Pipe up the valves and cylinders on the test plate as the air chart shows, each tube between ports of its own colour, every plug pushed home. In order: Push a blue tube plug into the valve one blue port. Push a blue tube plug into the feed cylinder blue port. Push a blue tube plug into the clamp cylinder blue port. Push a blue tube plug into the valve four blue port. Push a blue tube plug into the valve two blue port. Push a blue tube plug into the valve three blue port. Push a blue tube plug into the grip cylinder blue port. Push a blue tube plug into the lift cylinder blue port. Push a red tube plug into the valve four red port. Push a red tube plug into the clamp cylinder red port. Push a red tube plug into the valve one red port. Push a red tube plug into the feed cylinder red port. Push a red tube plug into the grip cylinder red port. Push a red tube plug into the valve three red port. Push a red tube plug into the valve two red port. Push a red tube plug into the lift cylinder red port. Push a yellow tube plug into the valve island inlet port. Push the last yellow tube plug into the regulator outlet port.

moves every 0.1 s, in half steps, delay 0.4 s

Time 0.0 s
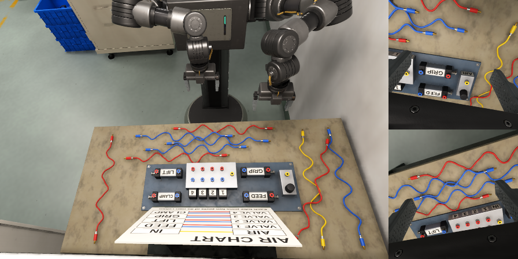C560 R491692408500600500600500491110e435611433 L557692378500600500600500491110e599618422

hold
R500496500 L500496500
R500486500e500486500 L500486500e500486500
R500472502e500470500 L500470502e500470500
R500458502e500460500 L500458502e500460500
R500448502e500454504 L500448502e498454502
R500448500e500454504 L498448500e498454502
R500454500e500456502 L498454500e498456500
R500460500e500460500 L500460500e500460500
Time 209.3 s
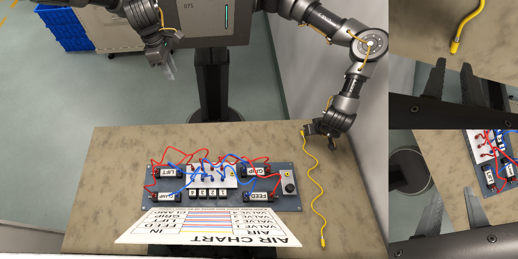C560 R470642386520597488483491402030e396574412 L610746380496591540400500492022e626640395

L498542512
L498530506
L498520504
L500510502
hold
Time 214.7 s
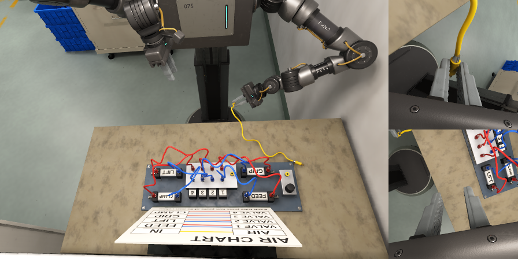C560 R470642386520597488483491402030e396574412 L527737420427567508451440563012e637667416

L504496390462458490500
L514492390464458486500
L516490390464458484500
L514488392466456482500
L512486392470456480500e410574498
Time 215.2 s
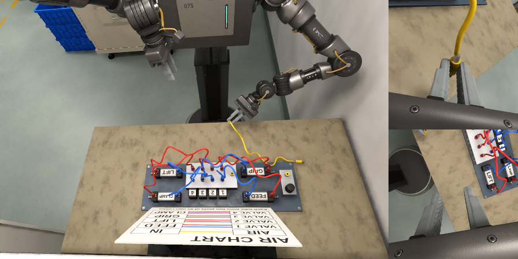C560 R470643386520597488483491402030e396574412 L519736390428554456433461563012e632681420

L508488390474458480500e398564486
L498496390480466484500e404544474
L490506394488474490500e418522466
L486516410494484494500e444504464
L486524430
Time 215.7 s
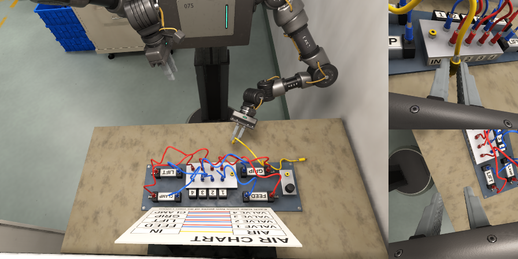C560 R470642386520597488483491402030e396574412 L522733362458543420410488541012e616698422

L490528450
L496524468
L500516484
hold
hold
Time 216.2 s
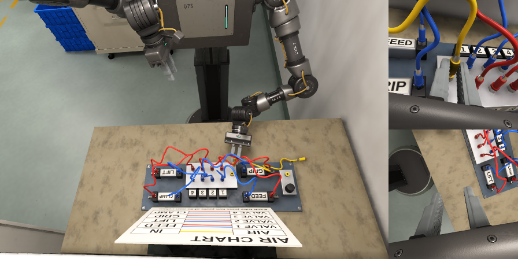C560 R469643386520597488483491402030e396574412 L520735337478537410403500524012e599704414

hold
hold
L496510500
L492518502
L492520500
L496516498
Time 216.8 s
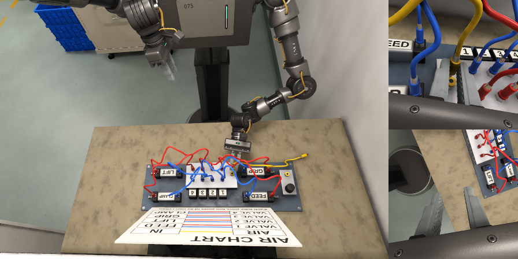C560 R470642386520597488483491402030e396574412 L519738333478538410403500524012e597703413

L498516498
L500516500
L500522500
L500526498
L500524498
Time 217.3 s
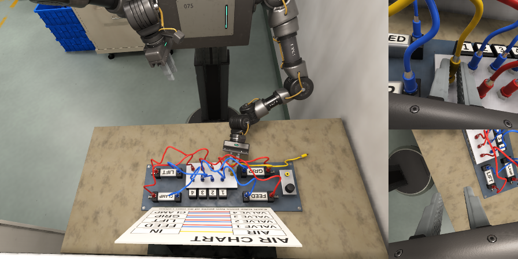C560 R469642386520597488483491402030e396574412 L518742333478537410403500523012e595705414

L498526498
L498522498
L498518498
L498512498
L498506498
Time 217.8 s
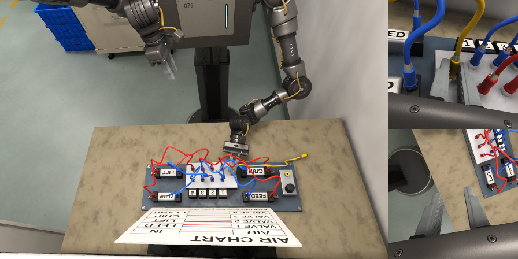C560 R470642386520597488483491402030e396574412 L518745333478536409403499523012e594706415

L500502498
hold
L500500498
hold
hold
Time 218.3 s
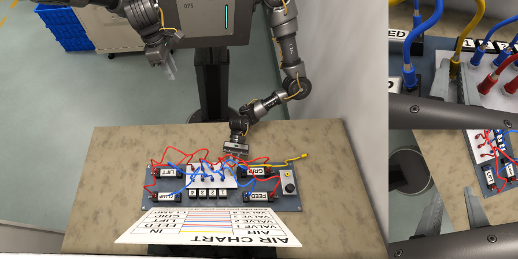C560 R470643386520597488483491402030e396574412 L518745333478537409403500523012e593706415

hold
L498504498
L498508498500500500518
hold
hold
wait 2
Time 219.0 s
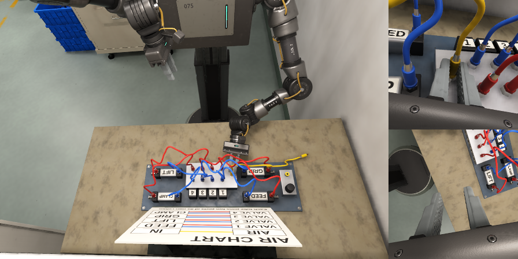C560 R470642386520597488483491402030e396574412 L518745333478537410403500523012e594706414

hold
L502496506500500500492
L508492526
L514486548
L522480576
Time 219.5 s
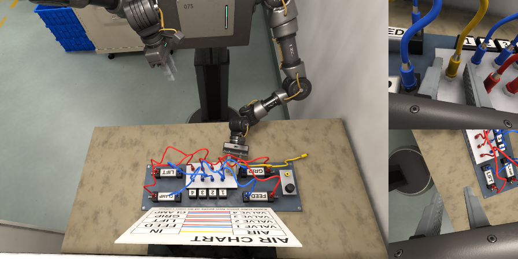C560 R469643385520597488483491402030e396574412 L518746332478538410403500523030e593706414

L532476590498504500500
L534480576488520494500
L532484550480538490500
L522486528478552486500
L514484516482558482500e590416476
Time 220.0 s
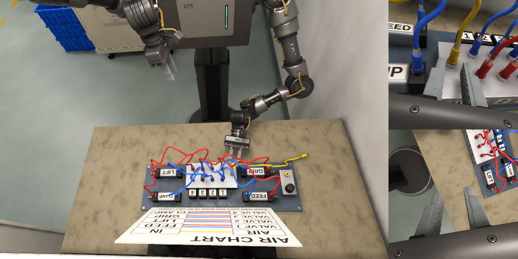C560 R469643386520597488483491402030e396574412 L520743342478538410403500524022e598707419

L510480510490560478500e582398462
L512476508496560472500
L518474506502558468500
L526472504508554462500
L538472502514548458500
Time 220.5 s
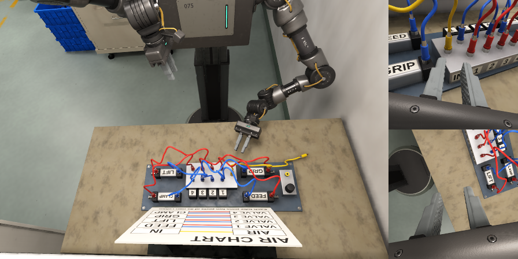C560 R470642386520597488483491402030e396574412 L527738355451529418417515554022e619696421

L550474500520542452500
L562480498524532446500
L572490498524520444500
L582496496526510442500e476408450
L588504498528502442500
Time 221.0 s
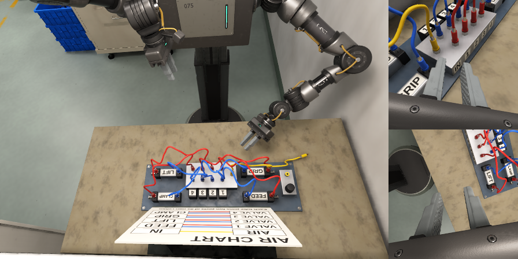C560 R470642386520597488483491402030e396574412 L532731357429549449460531586022e634667412

L596508496526494440500
L598512494526488440500
L598516490526484442500
L598516486526480444500
L598514486526478444500
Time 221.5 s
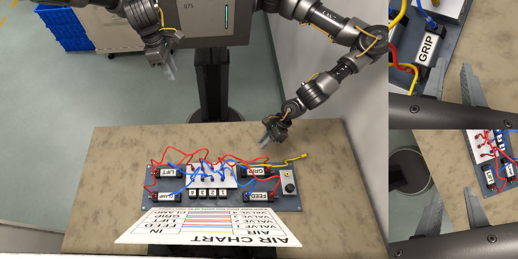C560 R470643386520597488483491402030e396574412 L552729357457587475488522597022e632642400

L598510488524476446500e418488448
L598510488520476448500
L596514488518478452500e420510462
L578528494512484468500e448522478
L556540496506492482500
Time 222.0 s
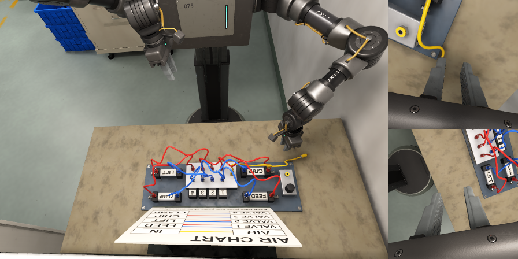C560 R470642386520597488483491402030e396574412 L577734355506600496481505598022e616634388

L534542498
L516536498
L506520500
L500506498
hold
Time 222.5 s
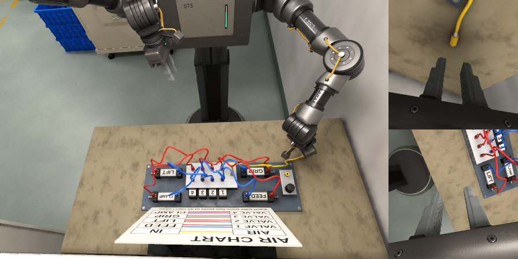C560 R469643386520597488483491402030e396574412 L599740353537592513467500594022e601638380

hold
L504514506498498504500
L508530510496498510500
L510544510496500516500
L510552504494500518500e544538526
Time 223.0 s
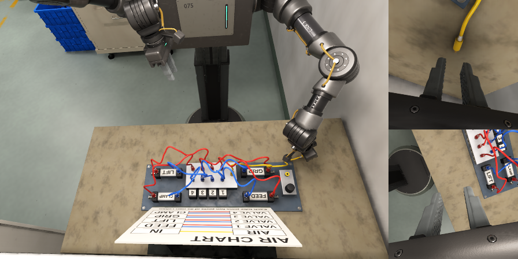C560 R469643386520597488483491402030e396574412 L601745353538591513467500594022e600642380

L508552504494498514500
L506546506496498510500
L502534504
L500522502498500502500
L500510500
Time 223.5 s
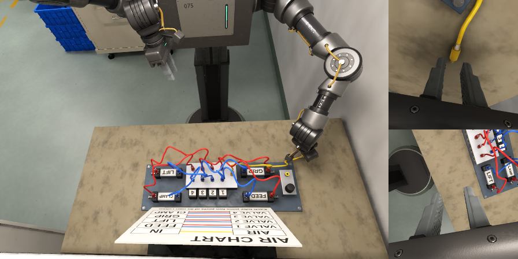C560 R470643386520597488483491402030e396574412 L602754354529595511466500594022e607647384

hold
hold
L500498500500500500478
hold
hold
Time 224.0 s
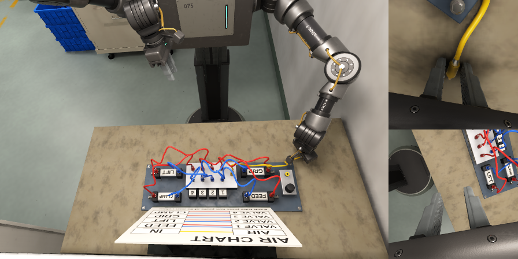C560 R469643386520597488483491402030e396574412 L603762355525597509465500594022e609652386

hold
L500498500
L500486502
L500472502
L500458500
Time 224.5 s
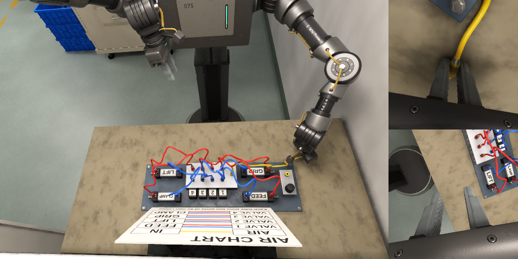C560 R470643386520597488483491402030e396574412 L603762355525597509465500594012e609652386

L502448500
L500450500
L498460500
L500478500
hold
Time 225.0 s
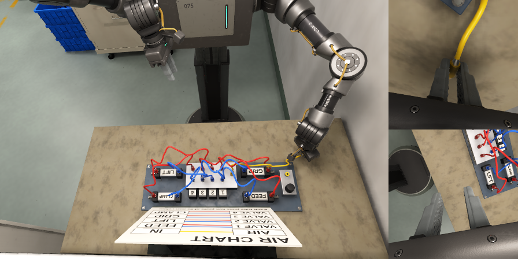C560 R470643386520597488483491402030e396574412 L603755355525597508465501594012e611649386

hold
hold
L496480500498500502500
L492460496494502502500
L482454490480504508500
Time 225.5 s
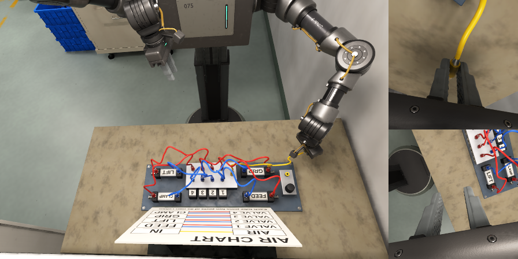C560 R470643386520597488483491402030e396574412 L603748355525597509465500594012e614643387

L470462486462504514500
L462470480452498520500
L458476478448490524500
L456480478448482526500
L452482476450476528500
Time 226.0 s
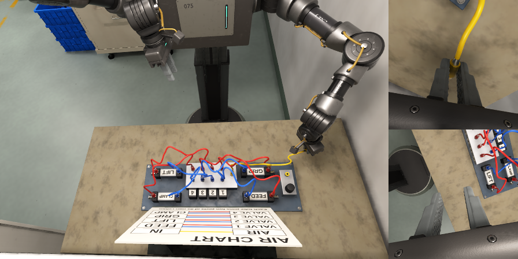C560 R469643386520597488483491402030e396574412 L601741354521598498467509594012e618638389

L452486478454472530500
L452490480456470532500
L458494486458468534500e524542534
L466496490460468534500e520546534
L474496494464466536500e518548534
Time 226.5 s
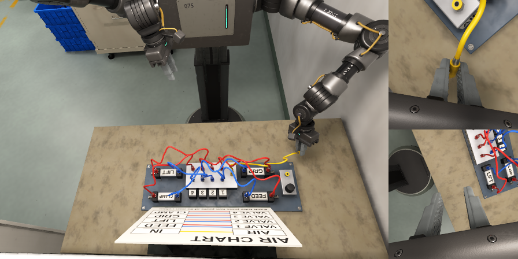C560 R470642386520597488483491402030e396574412 L589735347504589456449540576012e634640402

L478496494468466540500
L484496496470466542500
L488494498470468544500
L496494498472470544500
L502496494472474544500
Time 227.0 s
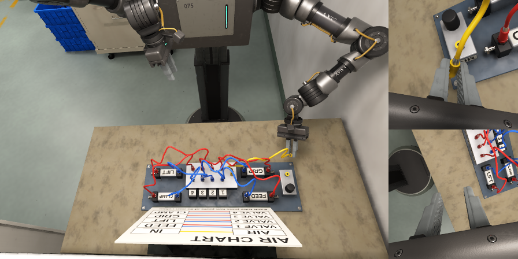C560 R470642386520597488483491402030e396574412 L580733344498569427417540540012e639650410

L504502476474480538500
L502510456480486526500
L498520444488492514500
L496528444
L496530458e478506476
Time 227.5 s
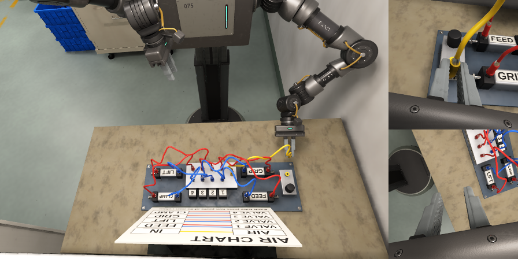C560 R470642386520597488483491402030e396574412 L578732343497548412401508508012e638666416

L498524474
L500514488
L500506498
hold
hold
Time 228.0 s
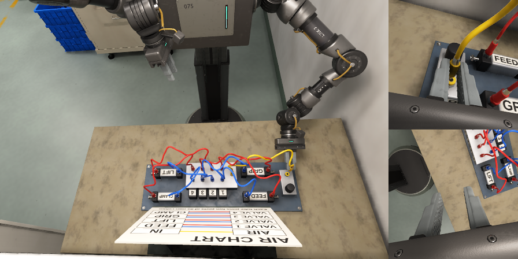C560 R469643386520597488483491402030e396574412 L578738330497541409400500503012e632672412

hold
L496504500
L492510502
L492514500
L496514498
L498514498
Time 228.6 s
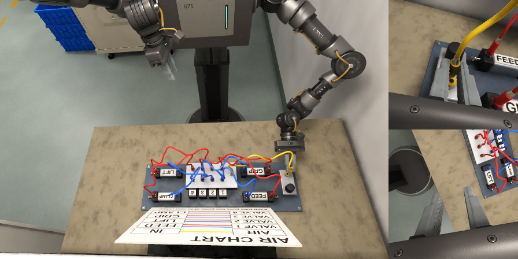C560 R470642386520597488483491402030e396574412 L578739329497541409400500503012e630673411

L500514500
L500518500
L500522502
L500522500
L500526500
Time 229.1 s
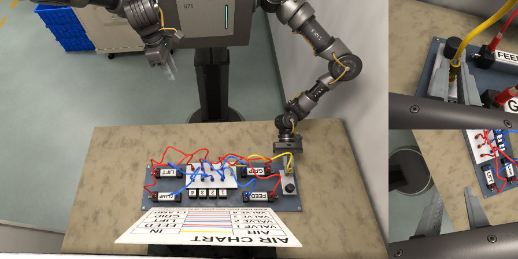C560 R470642386520597488483491402030e396574412 L577743329497541409400500503012e628675410

hold
L500516500
L500510500
L500502500
L500498500
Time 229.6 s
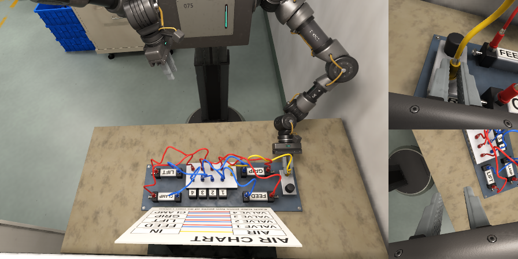C560 R469642386520597488483491402030e396574412 L577745329498539408400499502012e627677411

L500496498
hold
hold
hold
hold
